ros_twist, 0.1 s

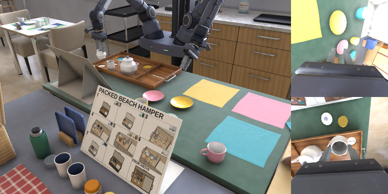R 527 -248 169, 0 0 -100, -7 -100 0, 55. L 461 378 166, 64 -8 -77, 76 -10 64, 25. Base. Camera 1545 1008 711, -66 -56 -51, -63 77 -3

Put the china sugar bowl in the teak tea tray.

right_twist: {linear: {x: -0.081, y: -0.132, z: -0.011}, angular: {x: 0.01, y: -0.01, z: -0.36}}
right_gripper: {position: 0.045}
left_twist: {linear: {x: 0.000, y: -0.004, z: 0.002}, angular: {x: 0.00, y: 0.00, z: 0.00}}
left_gripper: {position: 0.025}
cmd_vel: {linear: {x: 0.000, y: 0.000}, angular: {z: 0.00}}
